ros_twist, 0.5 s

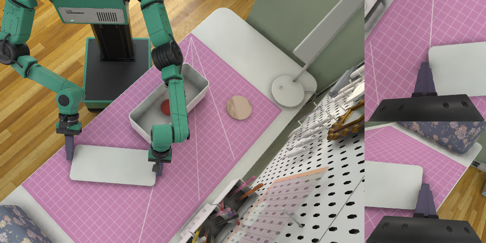R 617 -99 21, 81 -9 -59, -11 -99 0, 0. L 686 237 20, 42 -4 -91, -10 -99 -1, 0. Camera 819 231 1125, -29 9 -95, 4 100 8

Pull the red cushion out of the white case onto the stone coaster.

right_twist: {linear: {x: 0.000, y: -0.015, z: -0.003}, angular: {x: 0.00, y: 0.00, z: 0.00}}
right_gripper: {position: 0.000}
left_twist: {linear: {x: 0.002, y: 0.015, z: -0.004}, angular: {x: 0.00, y: 0.00, z: 0.00}}
left_gripper: {position: 0.000}
